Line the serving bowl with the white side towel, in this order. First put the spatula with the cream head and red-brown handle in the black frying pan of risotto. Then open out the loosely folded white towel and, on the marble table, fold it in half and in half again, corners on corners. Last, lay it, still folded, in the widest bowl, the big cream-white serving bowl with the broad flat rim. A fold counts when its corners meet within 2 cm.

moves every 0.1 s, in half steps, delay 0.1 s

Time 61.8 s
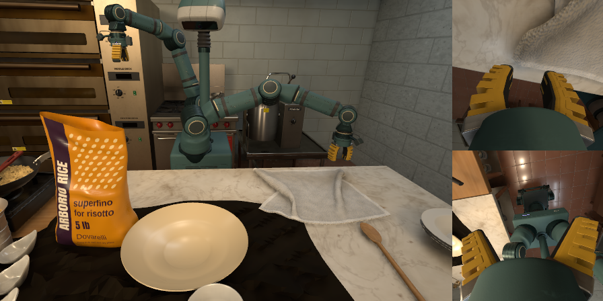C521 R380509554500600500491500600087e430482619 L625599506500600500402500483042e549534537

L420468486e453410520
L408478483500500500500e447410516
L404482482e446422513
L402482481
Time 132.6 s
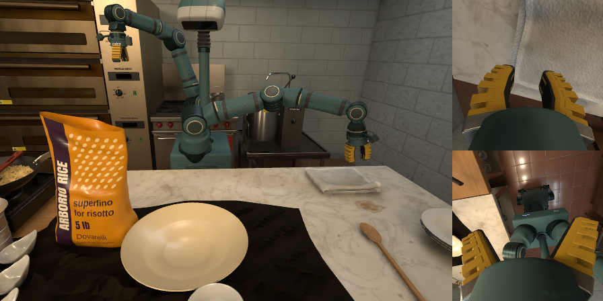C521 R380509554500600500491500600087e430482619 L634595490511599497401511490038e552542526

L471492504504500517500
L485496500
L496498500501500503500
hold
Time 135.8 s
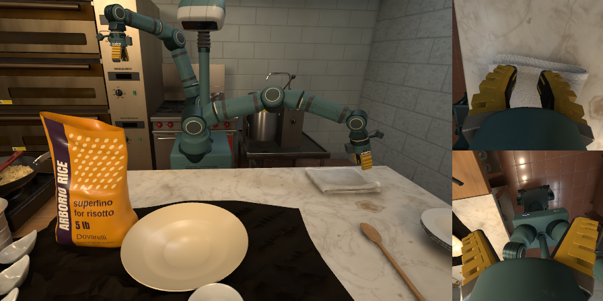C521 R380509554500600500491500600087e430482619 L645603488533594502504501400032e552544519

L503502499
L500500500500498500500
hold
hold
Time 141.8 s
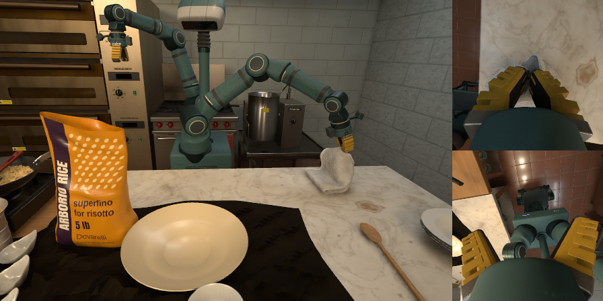C521 R380509554500600500491500600087e430482619 L624585486537593503509500400004e537513526

L546534503
L551540503
L551544503
L548546504
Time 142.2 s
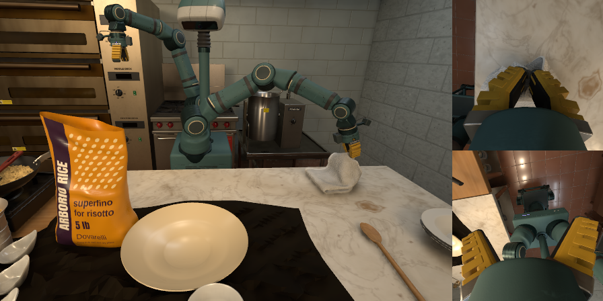C521 R380509554500600500491500600087e430482619 L635594487537593503509500400004e545526524

L544548502
L540548503
L536546501
L529544503
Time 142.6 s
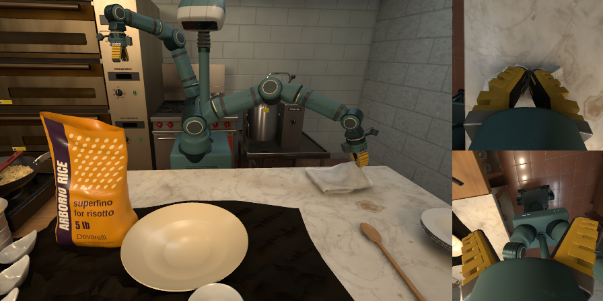C521 R380509554500600500491500600087e430482619 L643603488537593503509500400004e551540521

L521542502
L514536501
L511532500
L506524500
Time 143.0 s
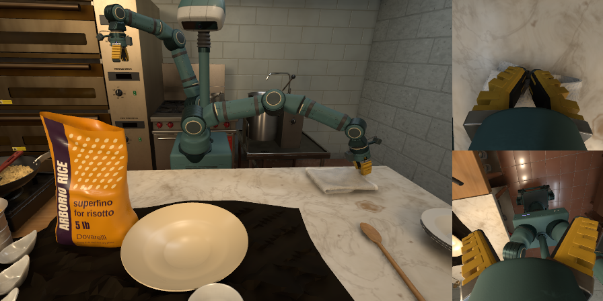C521 R380509554500600500491500600087e430482619 L647612488537593503508500400004e554549518

L502516501501500498534
L500508500
hold
hold
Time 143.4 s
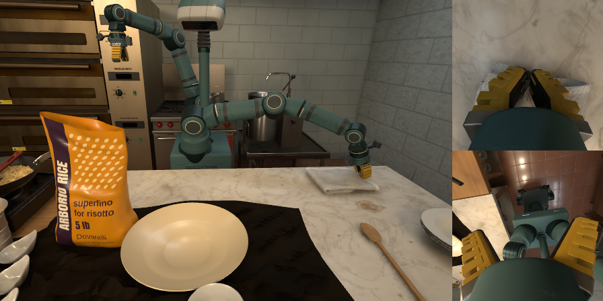C521 R380509554500600500491500600087e430482619 L648614488538593504509500400010e554550518

hold
hold
hold
L503494499
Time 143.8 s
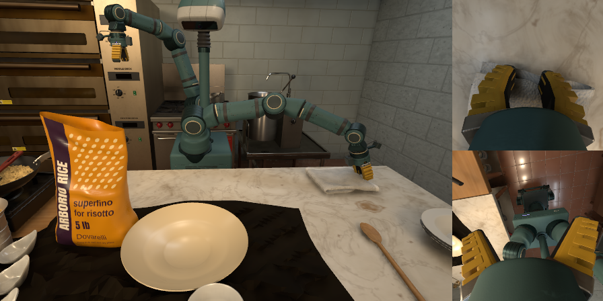C521 R380509554500600500491500600087e430482619 L648615488537593504509501400035e554550518

L504484500
L504472500499500497500
L506466500500500496500
L506468502500500496500
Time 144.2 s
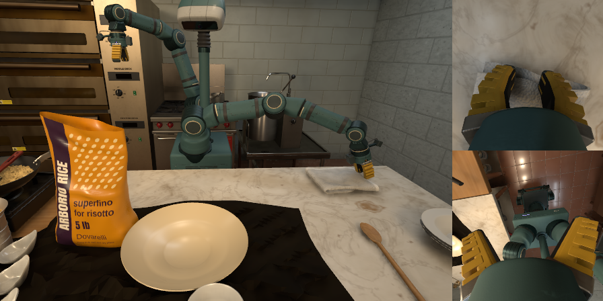C521 R380509554500600500491500600087e430482619 L649610488539592503508500400036e553548518

L504480501
L502490501501500498500
hold
hold
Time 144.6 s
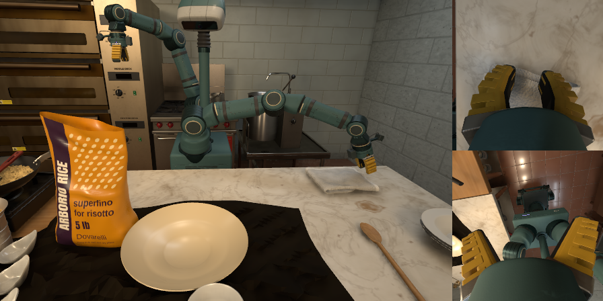C521 R380509554500600500491500600087e430482619 L649606488540591504508500400036e553546518

L507514503499500497500
L516530504500500494500
L514538503
L508538501500500496500
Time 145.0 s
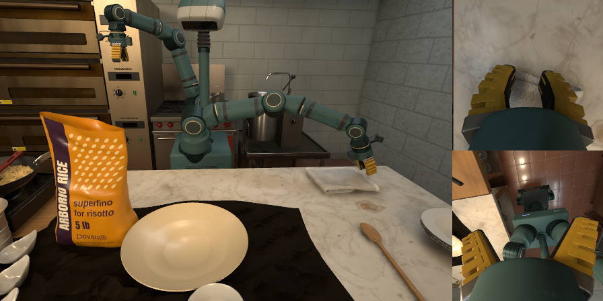C521 R380509554500600500491500600087e430482619 L651611489543590504508500400036e554551518

L504528501
L499520502500500500487
L498510499
L498506499500500500490
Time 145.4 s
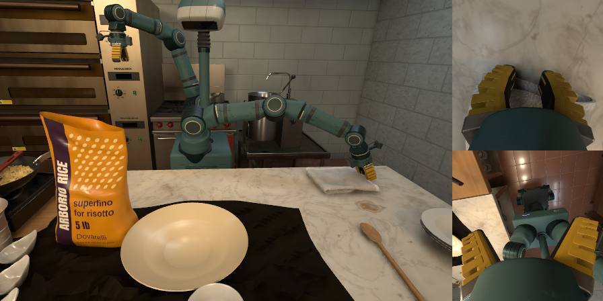C521 R380509554500600500491500600087e430482619 L652616489544590504508500400036e554553518

L498506499500500500490
L498506499500500500490
L496508499500500500490
L496508499500500500490
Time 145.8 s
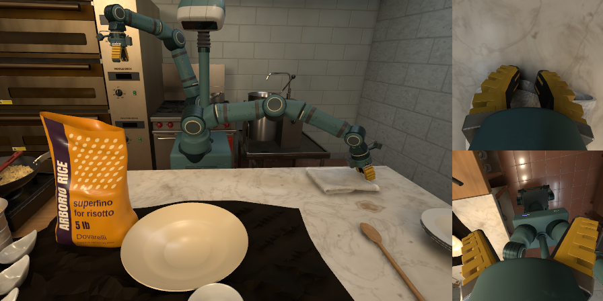C521 R380509554500600500491500600087e430482619 L652616489544590504508500400027e554552518

L498508499499500502490
L498508499499500502490
L498508499499500502490
hold
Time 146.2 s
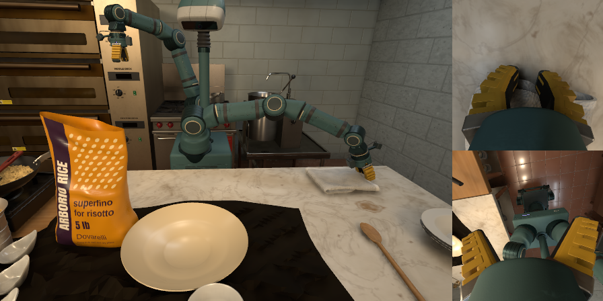C521 R380509554500600500491500600087e430482619 L651616489544590504508500400024e554552518

L498508499500500500490
L498506499500500500490
L498500499500500500492
L496492499500500500494
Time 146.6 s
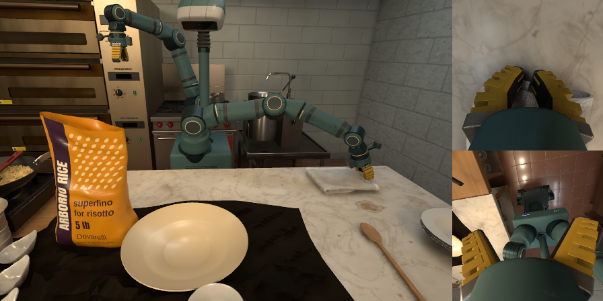C521 R380509554500600500491500600087e430482619 L651616489544590504509500400009e554551519

L494478498
L492464499
L485458500
L481454499
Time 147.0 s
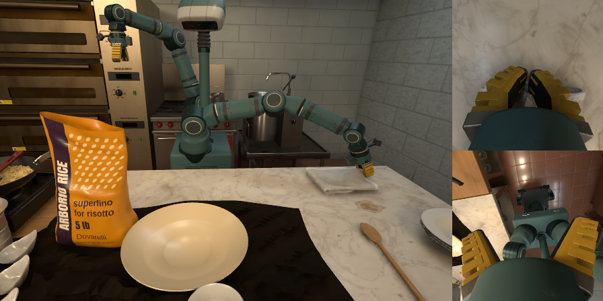C521 R380509554500600500491500600087e430482619 L649609489544590504509500400004e552544520

L475452497
L469450497
L465452497
L462456498e473440504
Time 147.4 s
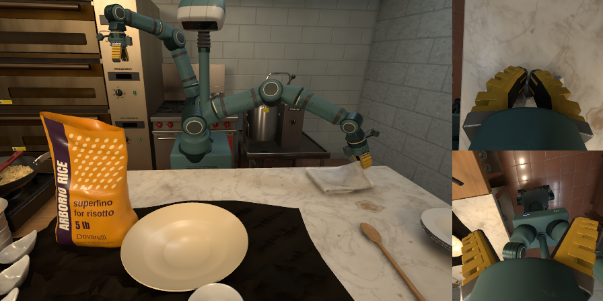C521 R380509554500600500491500600087e430482619 L644600488544589504508500400004e548532523

L460460497
L461462495
L471470497
L481480499
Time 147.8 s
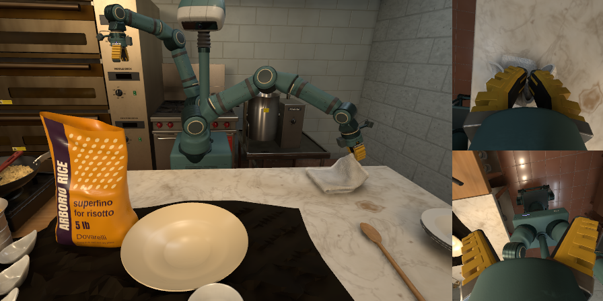C521 R380509554500600500491500600087e430482619 L635591488545589504509500400004e542520523

hold
L498498499
hold
hold
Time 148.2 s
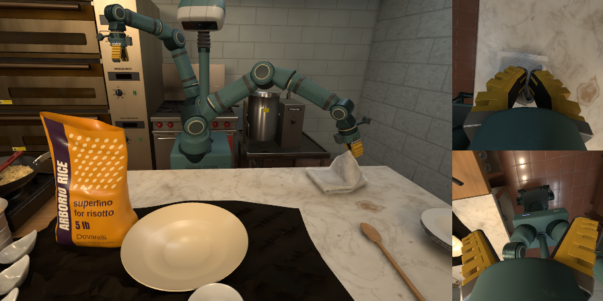C521 R380509554500600500491500600087e430482619 L633589487544590504509500400004e541519523

hold
hold
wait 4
L508508501
L518516503
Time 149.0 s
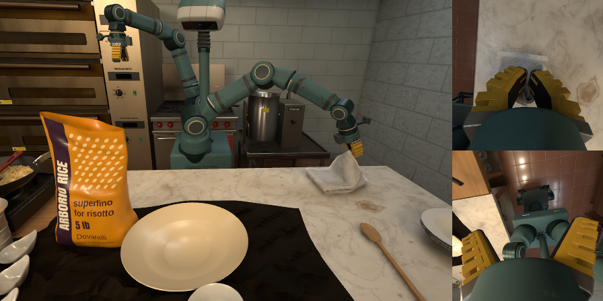C521 R380509554500600500491500600087e430482619 L634590487544590504509500400004e542520523

L531528503499500502500
L542538503
L546546503
L542546502
